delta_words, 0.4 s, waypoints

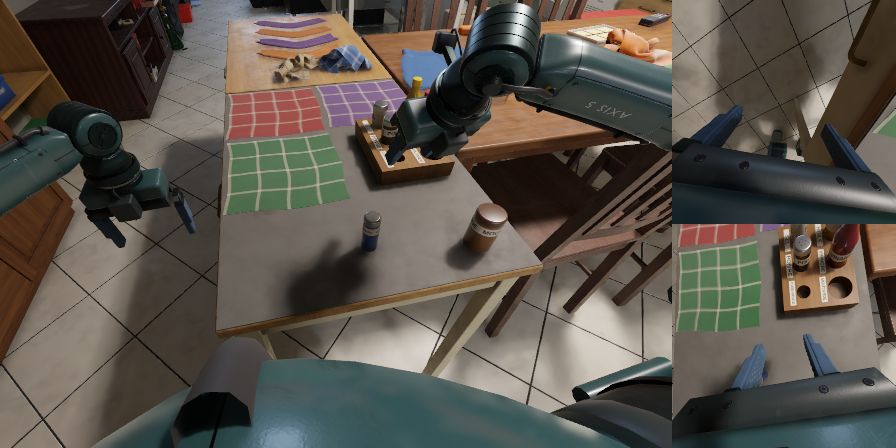R 117 287 412, -17 86 48, 94 0 34, 53. L -328 425 362, 0 100 0, 96 0 27, 110. Base. Head -16 48. Camera 1180, 0 74 67, 100 0 0

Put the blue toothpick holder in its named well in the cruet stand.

R left 45 down 27 near 94 ccw 6
